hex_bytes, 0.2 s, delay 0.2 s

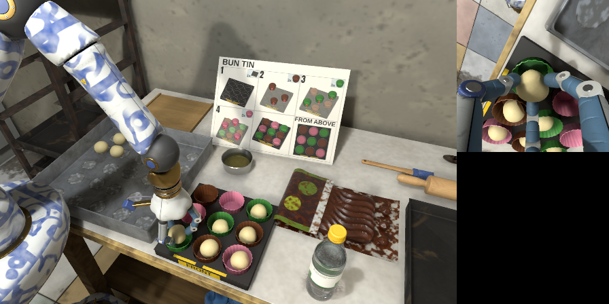R -143 645 470, 0 100 0, 37 0 93, 36, tips 0 -27 146, 22 12 146, -22 13 146. Base. Camera 706, -2 64 77, 100 3 0

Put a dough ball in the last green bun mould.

8017FE805800800800C45800800800800800800800800800800800800
